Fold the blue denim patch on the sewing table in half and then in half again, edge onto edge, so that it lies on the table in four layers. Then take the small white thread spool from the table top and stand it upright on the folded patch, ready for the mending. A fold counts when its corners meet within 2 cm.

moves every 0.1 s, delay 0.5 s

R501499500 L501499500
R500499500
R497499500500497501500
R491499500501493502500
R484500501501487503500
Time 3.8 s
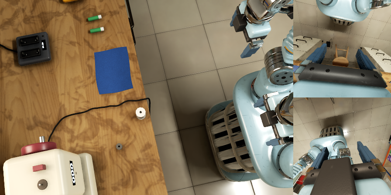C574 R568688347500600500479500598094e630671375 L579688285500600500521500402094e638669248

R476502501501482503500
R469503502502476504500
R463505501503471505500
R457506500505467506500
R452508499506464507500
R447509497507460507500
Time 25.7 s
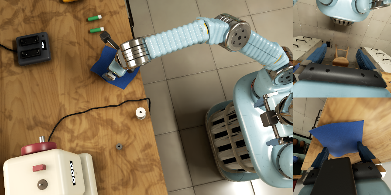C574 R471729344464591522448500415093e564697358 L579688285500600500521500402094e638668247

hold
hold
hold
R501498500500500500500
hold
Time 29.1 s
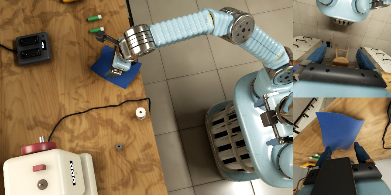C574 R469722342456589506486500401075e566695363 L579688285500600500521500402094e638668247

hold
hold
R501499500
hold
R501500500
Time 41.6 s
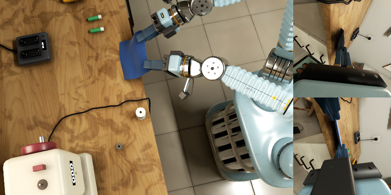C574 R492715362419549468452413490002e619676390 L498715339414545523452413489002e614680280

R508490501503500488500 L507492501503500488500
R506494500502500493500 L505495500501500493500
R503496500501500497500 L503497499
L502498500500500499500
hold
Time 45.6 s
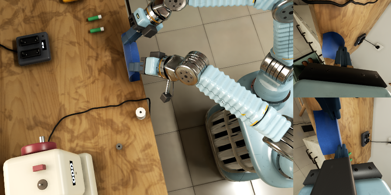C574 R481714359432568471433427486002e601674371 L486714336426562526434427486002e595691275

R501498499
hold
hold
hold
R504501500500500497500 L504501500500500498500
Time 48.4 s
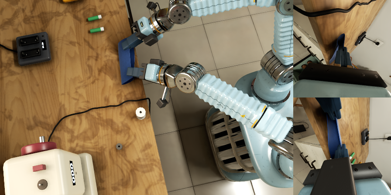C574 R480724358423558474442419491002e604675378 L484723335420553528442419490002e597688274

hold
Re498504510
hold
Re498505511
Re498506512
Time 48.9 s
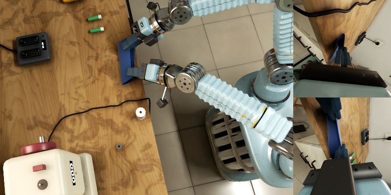C574 R480724358423558474442419491002e604676381 L484723335420553528442419490002e597688274

Re498507514
Re498507513
R502498499499500504500 L502499500499500503500
R503500500498501509500 L503501501498501508500
R504501500497501514500 L504503502497502513500
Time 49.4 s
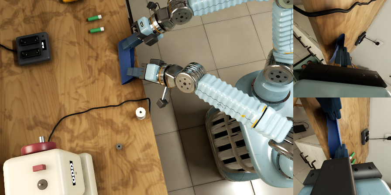C574 R480724358423558474442419490002e603678385 L484723335420553528442419490002e597688274

R505502501497502517500 L504505501497502517500
R505502501497501517500 L504507500497501517500
R505502501498501516500 L504506500498501515500
R504501501498501516500e501507514 L504502499498501515500e534528577
R504501500498501517500 L503498498498500517500e529542576
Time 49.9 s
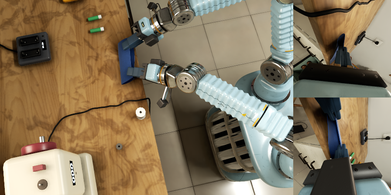C574 R480724359421555473445417492002e604679389 L484723336418551528445417491002e599687275

R504501499497501517500 L503498498497500518500
R504501500497501515500 L502498499498500516500
R503500500498500512500 L502498500498500513500e508545540
R502499500499500507500 L501498499499499509500
hold
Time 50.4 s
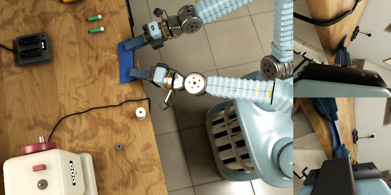C574 R481726359409531474469405496002e608680393 L486727336410531530467406496002e615690299

hold
hold
hold
hold
hold
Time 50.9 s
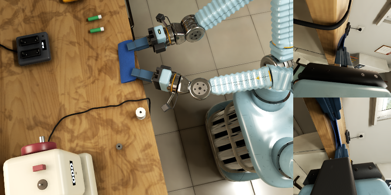C574 R483727359404511474488401499002e606684399 L487727336405512530487401499002e622709322

L500499499
hold
hold
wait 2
Re500496493
Re500492486
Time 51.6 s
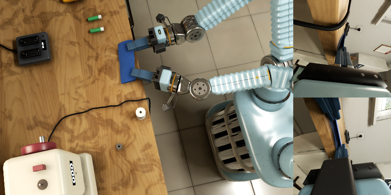C574 R483727359404510474490401499002e606684399 L487727336405509529490401499002e622710323

Re499489481
Re499490482
Re499492484
Re499494487
Re499495489
Re498495490
hold
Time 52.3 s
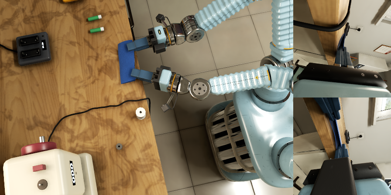C574 R482727359404510474490401499002e606682395 L487727336405509529490401499002e622710323

Re498497492
hold
Re499497491
R501499500
R501498498500500500511e498497492
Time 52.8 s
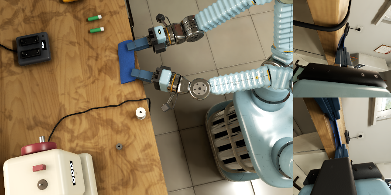C574 R482727359404510474490401499002e606678388 L487727336405509529490401499002e622710323

R501497500e499498495
R501496499e500498496
R501499500
R501498500
R506497501
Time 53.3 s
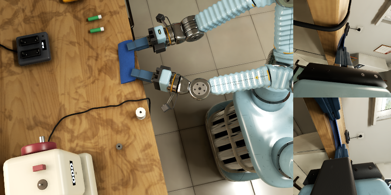C574 R483727359404510474490401499002e606677385 L487727336405509529490401499002e622710323

R514497503
R521497505
R525498507
R520491506501503491500
R514482503503507479500
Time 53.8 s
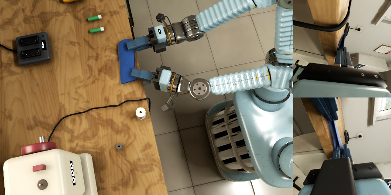C574 R483726359404510474490401499012e606676383 L487727336405509529490401499002e622711323

R505474500504511469500
R500475500504514463511
R494480499502515461500
R489484498500515462500
R485490496490517466500
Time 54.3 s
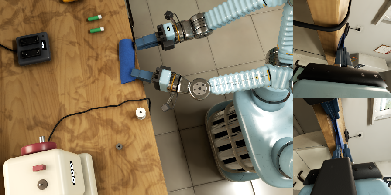C574 R491725362404513475487401499013e614674382 L486727336405509529490401499002e622711323

R482495495478522472500
R480501494468527477500
R478505494465529479500
R480508494467527481500
R482510495470525483500
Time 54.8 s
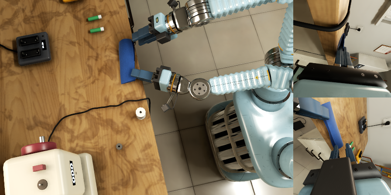C574 R490715362423563494437423505024e614673380 L487727336405509529490401499002e622710323

R487510496474521486500
R490509497479517488500
R495505497487510493500
R499501498494505497500
R501499499
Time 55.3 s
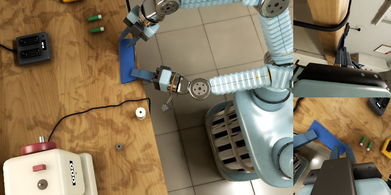C574 R481715360447583486426462555024e588682378 L487727336405509529490401499002e622710323

hold
hold
hold
R501500497500506500500
R501503495500512500500
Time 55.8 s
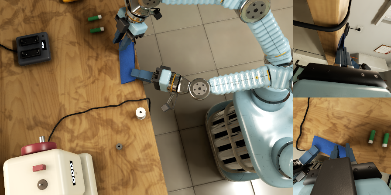C574 R475720358457585470442500581024e579688378 L486727336405509529490401499002e622710323

R501504494500515500500
R500505495500514500500
R501507497500510501500
R502510498
hold
R501502500
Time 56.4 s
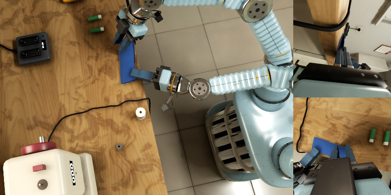C574 R475721358456585471445500584024e580687378 L486727336405509529490401499002e622710323

hold
hold
hold
hold
R501500499
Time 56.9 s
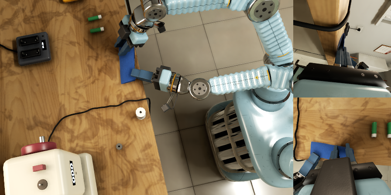C574 R476725356451585479460500592024e584684377 L487727336405509529490401499002e622710323

R501502499
R502504500
R502504500
R502504500
R501504499
hold
R501498499
hold
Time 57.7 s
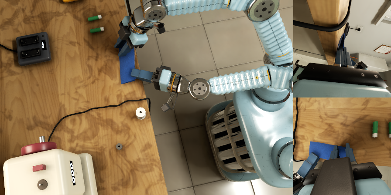C574 R476727356451585479460500592024e584684377 L486727336405509529490401499002e622710323

hold
hold
hold
hold
hold
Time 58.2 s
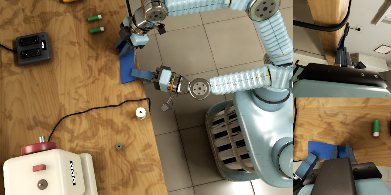C574 R476728356451584479460500592024e584684378 L487727336405509529490401499002e622710323

R501500499
R501501500
R501501500
hold
R500502499
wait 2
L501497499500500500511
L501495499
L501496499
L502498499
L510497497
L520497494
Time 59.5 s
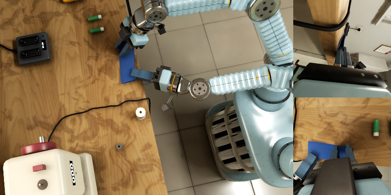C574 R476728356451584478460500592024e584684378 L487727336405509529490401499002e622710323

L530498491
L534498490500499498500
L530500494501492489500
L523500498502487481500
L514497501501488484500
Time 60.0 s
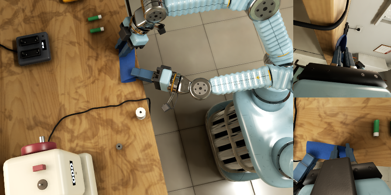C574 R476728356451584478460500592024e584684378 L487726336405509529490401499013e623709322

L507495500500494492500e502479481
Le501499500
L501498500e502507507
L502501499500498498537e499500499
L504505500500493494500e489476470
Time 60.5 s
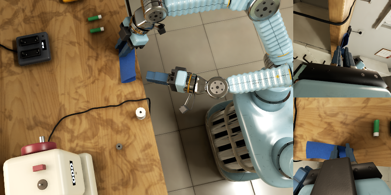C574 R476728356451584478460500592024e584684378 L500726333404520521478402497013e635698318

L507502500500487490500e477461447
R501502499501500499500 L508499502498483499500e488484478
L509504501493481513500e509527533
L506508503489482526500e519557566
R500502500 L503506502490485527500e514562560
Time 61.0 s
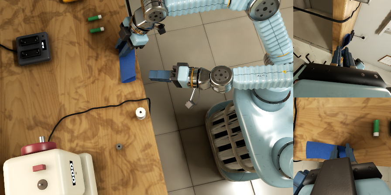C574 R476728356451584478460500592024e584684378 L502726333405528516471404496017e636694315

L502503501493489521500
L501502501496494512500
hold
hold
L501498499
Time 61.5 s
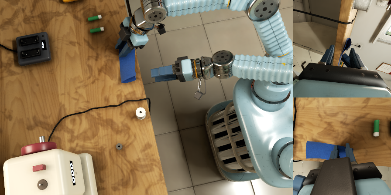C574 R476728356451585479460500592024e584684378 L505729334403520490481402495050e635695315

R501502499
R503502497500498500500
R507502494500497500500
R510502491500495500500
R512502489501494500500
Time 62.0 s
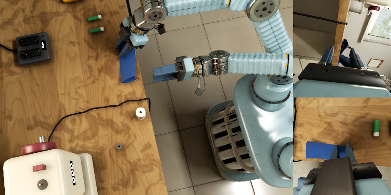C574 R476728356451585479460500592024e584684378 L505730334402500479500400500050e637708326

R513502489501493499500
R514502488500493499500
R514502488500494499500
R513501489500495499500
R511502490
R509502492
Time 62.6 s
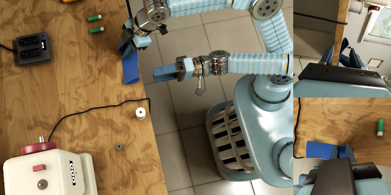C574 R478728355452584476456500590023e586683378 L505730334402500479500400500050e637708326

hold
R503502497
hold
hold
R503501498
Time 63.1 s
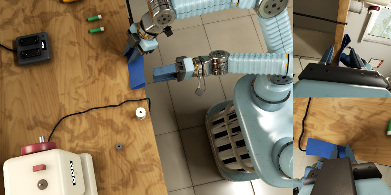C574 R484728349454585472448500585023e589681379 L505730334402500479500400500050e637708326

R504502499
R505502499
R506501500
hold
R504501500
hold
R502501500
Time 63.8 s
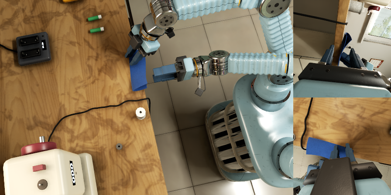C574 R485728348455585472447500585023e591681378 L505730334402500479500400500050e637708326

hold
L500498499
L494498497
R501502500 L486498495
L481498493
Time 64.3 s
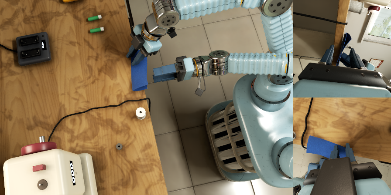C574 R486728348455585472447500585024e592680379 L505730334402500479500400500050e637708326

L481498493501499500500
L486498494
L491498496
L496497498
hold
hold
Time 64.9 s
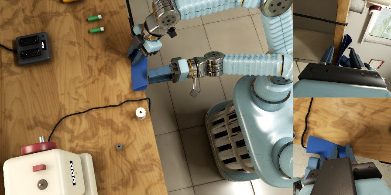C574 R487728348455585472447500585024e592680379 L500730333402500479500400500050e633709325

L501499500500500500460
L501499499500500500460
L501499499500500500460
L501498499500500500470
hold
